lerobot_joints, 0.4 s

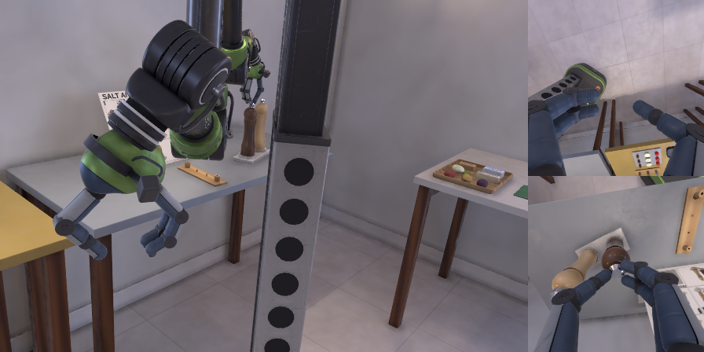R joints 93 22 84 -25 -76 -140, 9 -784 252, 0 2 -100, 68 73 2, 12, tips 0 -15 145, 12 14 147, -12 14 146. L joints 94 -7 131 36 -101 130, 119 552 313, 0 0 -100, 87 50 0, 42, tips 0 30 129, 12 -29 131, -12 -29 131. Torso joints 812. Base. Camera -26 1031 605, -2 -94 -35, -100 -1 9
{"right_j1.pos": 92.8, "right_j2.pos": 22.1, "right_j3.pos": 83.6, "right_j4.pos": -25.1, "right_j5.pos": -75.7, "right_j6.pos": -140.5, "right_grip.pos": 10, "right_thumb_x.pos": 0.0, "right_thumb_y.pos": -15.0, "right_thumb_z.pos": 145.1, "right_index_x.pos": 11.5, "right_index_y.pos": 14.5, "right_index_z.pos": 147.0, "right_middle_x.pos": -11.5, "right_middle_y.pos": 14.2, "right_middle_z.pos": 146.1, "left_j1.pos": 94.4, "left_j2.pos": -7.0, "left_j3.pos": 130.7, "left_j4.pos": 36.4, "left_j5.pos": -101.4, "left_j6.pos": 130.0, "left_grip.pos": 33, "left_thumb_x.pos": 0.0, "left_thumb_y.pos": 30.1, "left_thumb_z.pos": 129.4, "left_index_x.pos": 11.5, "left_index_y.pos": -28.7, "left_index_z.pos": 130.8, "left_middle_x.pos": -11.5, "left_middle_y.pos": -28.6, "left_middle_z.pos": 130.7, "t1.pos": 812.2, "forward.pos": 0.0, "left.pos": 0.0, "turn_left.pos": 0.0}

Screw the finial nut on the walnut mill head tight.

{"right_j1.pos": 94.2, "right_j2.pos": 20.2, "right_j3.pos": 85.3, "right_j4.pos": -17.3, "right_j5.pos": -69.5, "right_j6.pos": -153.7, "right_grip.pos": 9, "right_thumb_x.pos": 0.0, "right_thumb_y.pos": -14.7, "right_thumb_z.pos": 145.0, "right_index_x.pos": 11.5, "right_index_y.pos": 14.3, "right_index_z.pos": 147.0, "right_middle_x.pos": -11.5, "right_middle_y.pos": 13.8, "right_middle_z.pos": 146.0, "left_j1.pos": 94.4, "left_j2.pos": -7.0, "left_j3.pos": 130.7, "left_j4.pos": 36.3, "left_j5.pos": -101.4, "left_j6.pos": 130.1, "left_grip.pos": 33, "left_thumb_x.pos": 0.0, "left_thumb_y.pos": 30.1, "left_thumb_z.pos": 129.3, "left_index_x.pos": 11.5, "left_index_y.pos": -28.5, "left_index_z.pos": 130.8, "left_middle_x.pos": -11.5, "left_middle_y.pos": -28.3, "left_middle_z.pos": 130.7, "t1.pos": 812.3, "forward.pos": -0.1, "left.pos": -0.2, "turn_left.pos": 0.0}
